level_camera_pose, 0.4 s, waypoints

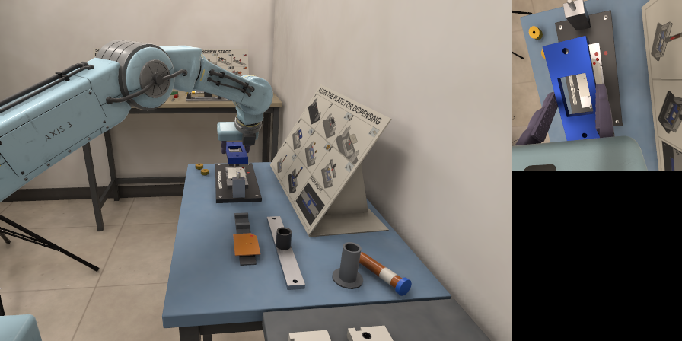R -24 324 930, -9 87 49, 99 1 16, 53. Camera 436, 1 39 92, 100 -2 0
R494581482491587549599501516053

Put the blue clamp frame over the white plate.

R495590486494586550599500512044
